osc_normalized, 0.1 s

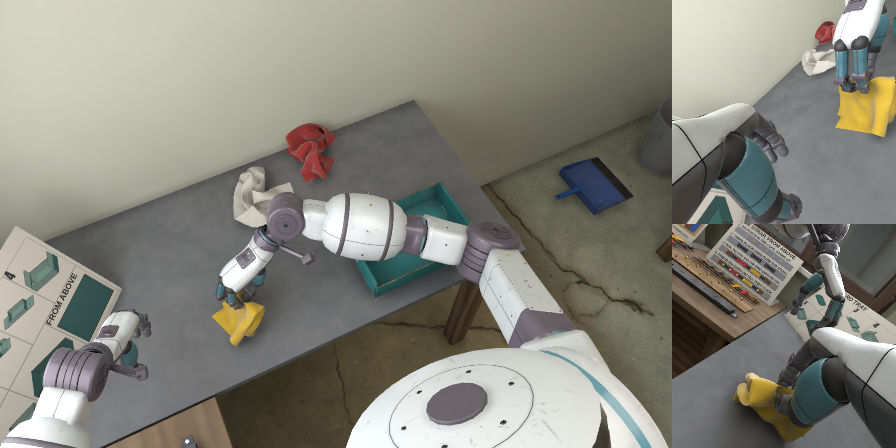R 690 104 827, -1 20 -98, -4 98 21, 0, tips 23 52 151, 30 70 154, 6 70 153. L 676 347 874, 0 0 -100, -91 42 0, 59, tips 21 -18 153, 30 -97 155, 6 -98 155. Base. Camera 112 144 2007, 46 -24 -85, -51 -86 -4

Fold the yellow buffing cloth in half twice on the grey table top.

[0.002, -0.058, -0.039, 0.046, 0.002, -0.001, 1.00, 0.000, 0.000, 0.000, 0.000, 0.000, 0.000, 0.000, 0.000, 0.000, 0.000, 0.000, 0.000, 0.000, 0.000, 0.000, 0.00, 0.000, 0.000, 0.000, 0.000, 0.000, 0.000, 0.000, 0.000, 0.000, 0.000, 0.000, 0.000]
